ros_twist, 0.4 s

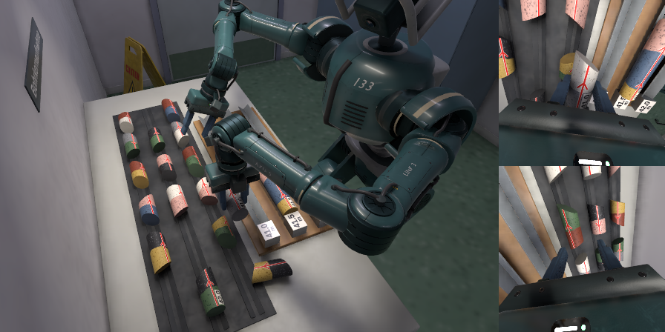R 470 -196 111, 48 1 -88, 88 1 48, 56. L 459 92 107, 2 -1 -100, -100 1 -2, 41. Base. Camera 623 591 732, -27 -66 -70, -92 39 -1

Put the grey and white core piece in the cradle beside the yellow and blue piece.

right_twist: {linear: {x: 0.000, y: 0.000, z: 0.000}, angular: {x: 0.00, y: 0.00, z: 0.00}}
right_gripper: {position: 0.056}
left_twist: {linear: {x: -0.135, y: -0.016, z: -0.039}, angular: {x: -0.01, y: 0.00, z: 0.00}}
left_gripper: {position: 0.031}
cmd_vel: {linear: {x: 0.000, y: 0.000}, angular: {z: 0.000}}
